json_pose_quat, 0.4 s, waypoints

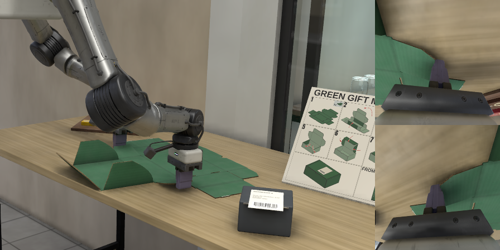R 365 -295 21, 0 0 -100, 2 100 0, 0. L 375 117 20, 0 0 -100, 2 100 0, 0. Base. Camera -422 -1491 532, 54 81 -24, 84 -54 4
{"right": {"position": [0.365, -0.295, 0.021], "rotation": [0.000, 0.010, 1.000, -0.002], "gripper": 0.000}, "left": {"position": [0.375, 0.117, 0.020], "rotation": [0.002, -0.010, -1.000, -0.002], "gripper": 0.000}, "base": [0.000, 0.000, 0.000]}

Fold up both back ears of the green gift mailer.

{"right": {"position": [0.366, -0.262, 0.063], "rotation": [0.000, 0.009, 1.000, 0.001]}, "left": {"position": [0.375, 0.082, 0.063], "rotation": [0.002, -0.010, -1.000, 0.000], "gripper": 0.001}}
